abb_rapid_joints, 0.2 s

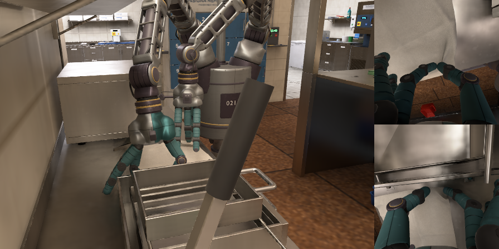R joints 19 52 -16 78 8 32 62, 785 -543 32, 22 6 -97, -12 -99 -9, 39, tips 0 -35 232, 37 163 207, 0 33 234, -37 164 206. L joints -33 69 21 92 -50 47 66, 479 -353 63, 2 0 -100, -94 34 -2, 0, tips 0 16 231, 37 -144 222, 0 -11 234, -37 -144 222. Torso joints 233. Camera 1651 -696 525, -91 26 -32, 28 96 -1
T_ROB_R: MoveAbsJ [19.4,51.7,-16.2,77.6,7.8,32.4,61.9], vmax, fine, tool0;
T_ROB_R: g_MoveTo 39.4;
T_ROB_R: Set_thumb [0.0,-35.0,231.6];
T_ROB_R: Set_index [36.8,163.5,206.8];
T_ROB_R: Set_middle [0.0,32.7,234.5];
T_ROB_R: Set_ring [-36.8,163.8,206.3];
T_ROB_L: MoveAbsJ [-33.2,69.1,20.5,91.8,-49.9,47.2,66.1], vmax, fine, tool0;
T_ROB_L: g_MoveTo 0.0;
T_ROB_L: Set_thumb [0.0,16.0,230.6];
T_ROB_L: Set_index [36.8,-143.7,221.8];
T_ROB_L: Set_middle [0.0,-10.7,234.0];
T_ROB_L: Set_ring [-36.8,-143.9,222.2];
Set_torso [232.7];

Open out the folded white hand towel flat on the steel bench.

T_ROB_R: MoveAbsJ [19.8,51.9,-15.8,77.4,7.9,32.5,61.6], vmax, fine, tool0;
T_ROB_R: g_MoveTo 45.5;
T_ROB_R: Set_thumb [0.0,-35.6,231.6];
T_ROB_R: Set_index [36.9,163.7,206.6];
T_ROB_R: Set_middle [0.0,38.6,236.1];
T_ROB_L: MoveAbsJ [-33.7,69.0,20.2,92.3,-49.6,46.8,67.7], vmax, fine, tool0;
T_ROB_L: g_MoveTo 32.7;
T_ROB_L: Set_thumb [0.0,33.9,231.6];
T_ROB_L: Set_index [36.9,-162.0,208.4];
T_ROB_L: Set_middle [0.0,-30.6,235.0];
T_ROB_L: Set_ring [-36.9,-162.6,208.0];
